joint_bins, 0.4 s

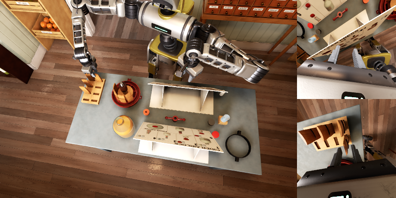R joints 103 67 -116 105 -89 75 -74, 417 -337 971, 0 0 -100, -93 -36 0, 30. L joints 108 65 -71 131 120 -111 51, 279 235 1181, 0 1 -100, -38 -93 -1, 40. Torso joints 476. Base. Camera 716 323 1922, -30 -24 -92, -50 86 -7

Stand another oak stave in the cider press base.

113 127 129 124 120 117 128 69 126 129 127 130 126 130 128 92 131 128 128 128
